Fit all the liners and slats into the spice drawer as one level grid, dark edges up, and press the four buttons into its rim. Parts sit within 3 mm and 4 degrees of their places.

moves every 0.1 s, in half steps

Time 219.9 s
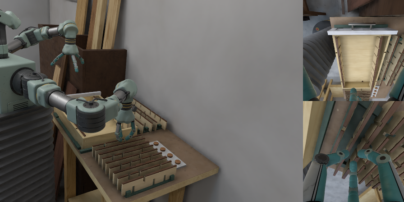C522 R483653516500600500555500416022t500481647i516509646m484509647e458598450 L388611638500600501544499590142t500609627i595445629m405445629e322574652

R502496555501488499500 L455498517500490500500 B500500476
R500498554501490499500 L456496516500490500500 B500500478
R500498551501490499500 L459496516500490500500 B500500479
R499498550500490500500 L460496514500490500500 B500500480
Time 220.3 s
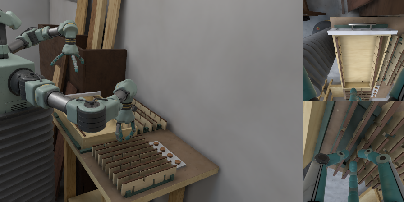C522 R483653517501600500555500416022t500481647i516509646m484509647e459597450 L388611638500600501544499590142t500609627i595445629m405445629e322574655

R500496545500490500500 L463498514500490500500 B500500480
R500496542500492500500 L465498513500492500500 B500500482
R500496540500492500500 L468498513500492500500 B500500483
R499496538500492500500 L469498511500494500500 B500500485
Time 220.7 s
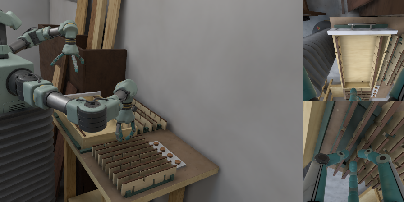C522 R483653517500600500555500416022t500481647i516509646m484509647e460597450 L388611638500600501544499590142t500609627i595445629m405445629e324575658

R499496533 L470498510500494500500 B500500486
R499496530501494499500 L473498510500494500500 B500500487
R499496527 L475498509500494500500 B500500488
R499496524501494499500 L479498507 B500500490
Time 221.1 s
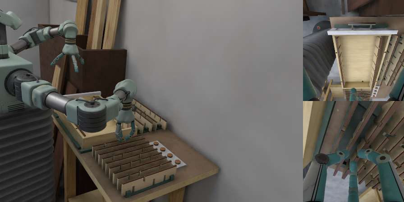C522 R483653517501600500555500416022t500481647i516509646m484509647e460597449 L388612638500600501544499590142t500609627i595445629m405445629e324575659

R499498518 L482498507500496500500 B500500492
R497498514500496500500 L486498506 B500500494
R499498510 L489498503 B500500496
R497496508 L490498501500498500500 B500500497
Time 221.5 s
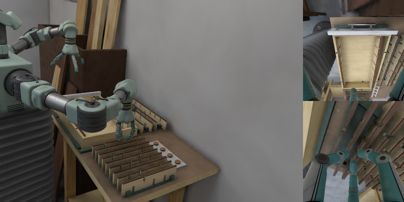C522 R483653517501600501555500417022t500481647i516509646m484509647e460597449 L387612638500600501544499590142t500609627i595445629m405445629e324575660

hold
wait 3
R497498500
R497500500
R496504501
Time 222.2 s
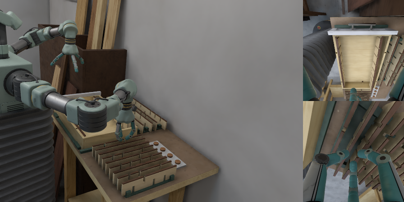C522 R483653517501600501555500416022t500481647i516509646m484509647e460597450 L387612638500600501544499590142t500609627i595445629m405445629e324575660

R496506501
R497510503500498500500
R499510504
R499512504
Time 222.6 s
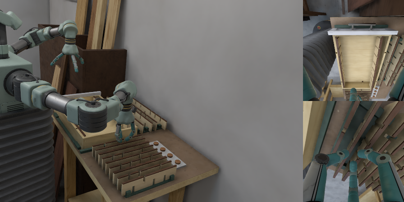C522 R483654517501600500555500417022t500481647i516509646m484509647e460597450 L387612638500600501544499590142t500609627i595445629m405445629e324575660

R497510506499498501500
R496512504
R497512503
R497512500
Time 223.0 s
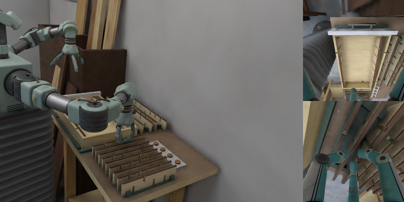C522 R483657518500600500556500417022t500481647i516509646m484509647e461598451 L387612638500600501544499590142t500609627i595445629m405445629e324575660

R497512500
R497512500
R497512500
R497512500
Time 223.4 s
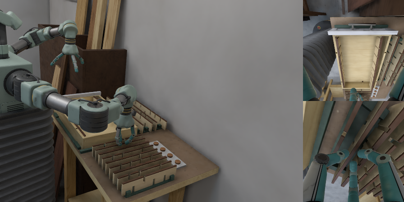C522 R483659518500600500556500417022t500481647i516509646m484509647e461598451 L387612638500600501544499590142t500609627i595445629m405445629e324575660

R497512500
R497510500
R497508500
R497504500
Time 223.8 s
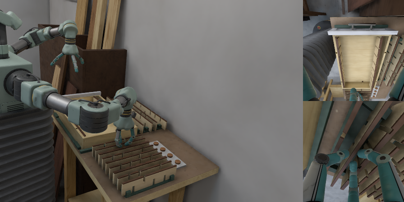C522 R483662518500600500556500417022t500481647i516509646m484509647e461599451 L387612638500600501544499590142t500609627i595445629m405445629e324575660

R497502500
hold
hold
hold
Rt500503500i497498500m503498500
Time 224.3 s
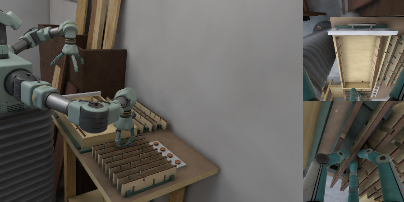C522 R483663518500600500556500417022t500481647i516509646m484509647e461599451 L387612638500600501544499590142t500609627i595445629m405445629e324575660

Rt500505500i496498500m505498500
Rt500505500i496498500m505497500
Rt500505500i496497500m505497500
Rt500503500i496497500m505497500
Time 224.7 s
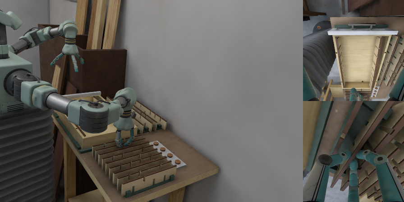C522 R483663518500600500556500417012t500485647i512507647m488507647e461599451 L387612638500600501544499590142t500609627i595445629m405445629e324575660

Rt500500499i496497500m506497500
Rt500499499i500500499m506496499
Rm506495498
Rt500512495i488493493m512492492
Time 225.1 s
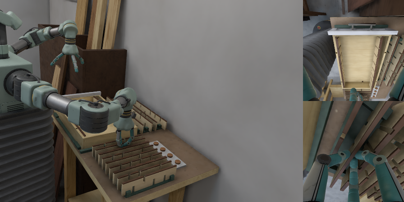C522 R483663518500600500556500417009t500483647i511506646m494505647e461599451 L387612638500600501544499590142t500609627i595445629m405445629e324575660

Rt500522489i477486484m521487482
Rt500529483i470482475m528482473
Rm527482474
Ri473483477
Rt500526484m527482474
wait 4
R497494500
hold
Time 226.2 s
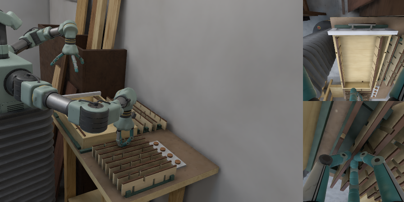C522 R483663518500600500556500417002t500487646i506505644m496505646e461599451 L387612638500600501544499590142t500609627i595445629m405445629e324575660

hold
hold
R497494500
R497490500
R497484500
